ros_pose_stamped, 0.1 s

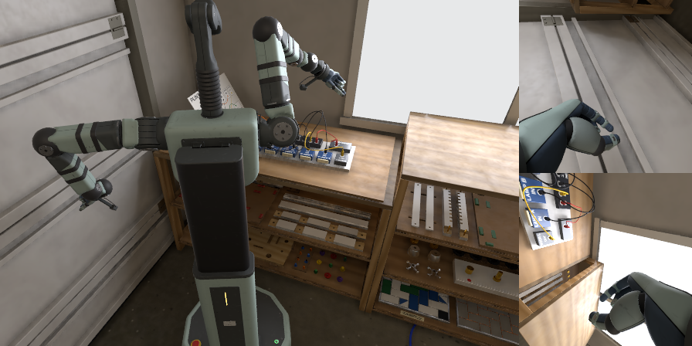R 398 -481 451, -40 -66 -64, 90 -41 -14, 11, tips 12 22 104, 13 56 105, 5 37 62, -8 34 55. L 167 594 96, -24 71 -66, -96 -26 8, 1, tips 13 -29 105, 13 -49 106, 5 -36 62, -8 -33 55. Base. Camera -892 -135 996, 81 0 -58, -2 -100 -3
right_pose: {position: {x: 0.3983, y: -0.4813, z: 0.4514}, orientation: {x: 0.744, y: 0.514, z: -0.390, w: 0.173}}
right_gripper: {position: 0.0113}
right_thumb: {thumb_x: 0.0124, thumb_y: 0.0225, thumb_z: 0.1043}
right_index: {index_x: 0.0126, index_y: 0.0564, index_z: 0.1053}
right_middle: {middle_x: 0.0052, middle_y: 0.0365, middle_z: 0.0621}
right_ring: {ring_x: -0.0084, ring_y: 0.0339, ring_z: 0.0552}
left_pose: {position: {x: 0.1669, y: 0.5944, z: 0.0960}, orientation: {x: -0.713, y: 0.568, z: 0.346, w: 0.222}}
left_gripper: {position: 0.0008}
left_thumb: {thumb_x: 0.0130, thumb_y: -0.0294, thumb_z: 0.1046}
left_index: {index_x: 0.0134, index_y: -0.0493, index_z: 0.1056}
left_middle: {middle_x: 0.0053, middle_y: -0.0362, middle_z: 0.0621}
left_ring: {ring_x: -0.0083, ring_y: -0.0333, ring_z: 0.0552}
base: {forward: 0.0000, left: 0.0000, turn_left: 0.000}

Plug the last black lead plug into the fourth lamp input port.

right_pose: {position: {x: 0.3986, y: -0.4812, z: 0.4514}, orientation: {x: 0.744, y: 0.514, z: -0.390, w: 0.173}}
right_gripper: {position: 0.0117}
right_thumb: {thumb_x: 0.0118, thumb_y: 0.0224, thumb_z: 0.1044}
right_index: {index_x: 0.0125, index_y: 0.0560, index_z: 0.1053}
right_middle: {middle_x: 0.0048, middle_y: 0.0370, middle_z: 0.0617}
right_ring: {ring_x: -0.0089, ring_y: 0.0337, ring_z: 0.0546}
left_pose: {position: {x: 0.1674, y: 0.5946, z: 0.0959}, orientation: {x: -0.713, y: 0.568, z: 0.346, w: 0.222}}
left_thumb: {thumb_x: 0.0131, thumb_y: -0.0290, thumb_z: 0.1044}
left_index: {index_x: 0.0138, index_y: -0.0498, index_z: 0.1058}
left_middle: {middle_x: 0.0053, middle_y: -0.0364, middle_z: 0.0617}
left_ring: {ring_x: -0.0084, ring_y: -0.0338, ring_z: 0.0553}
base: {forward: 0.0058, left: -0.0007, turn_left: 0.068}
